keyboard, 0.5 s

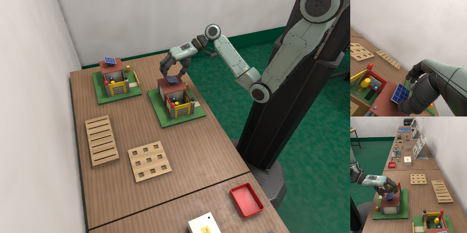R -6 709 900, -36 93 -11, -87 -37 -32, 65, tips 19 14 149, 30 98 150, 8 98 150, -13 48 80. Base. Camera 1675, 1 75 66, 100 -1 0

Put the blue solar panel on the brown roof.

> d1 r10
